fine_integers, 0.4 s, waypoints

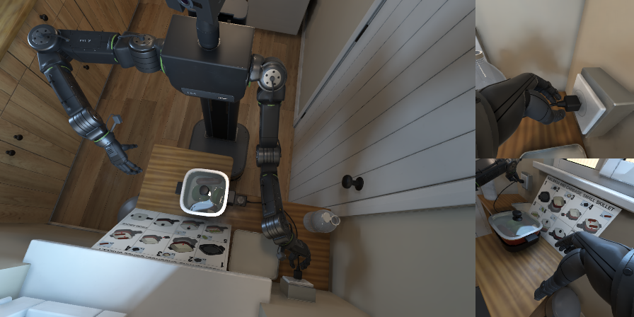R 382 -227 195, -17 38 -91, 91 41 0, 81, tips 13 -10 103, 18 89 104, 3 89 105, -10 90 102, -24 88 86. L 667 411 161, 70 12 -71, 17 -99 0, 18, tips 13 -24 104, 20 -54 105, 6 -54 105, -8 -34 56, -18 -33 50. Base. Camera 581 132 1007, -30 1 -95, -15 99 6
38240,-22726,19460,-15051,-23127,-3281,8060,1263,-1047,10326,1799,8918,10399,337,8924,10541,-1019,9039,10234,-2373,8792,8572,66674,41100,16093,-28316,-2394,-11729,1763,1300,-2374,10442,1963,-5396,10529,552,-5397,10528,-802,-3353,5553,-1779,-3278,4979,0,0,0

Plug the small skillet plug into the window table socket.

38233,-22709,19459,-15050,-23123,-3275,8060,1270,-1054,10332,1794,8917,10399,340,8931,10541,-1016,9042,10234,-2308,8726,8560,66671,41120,16110,-28317,-2393,-11729,573,1260,-2994,10443,1964,-4795,10530,551,-4784,10529,-799,-3338,5541,-1767,-3279,4981,9,0,-1
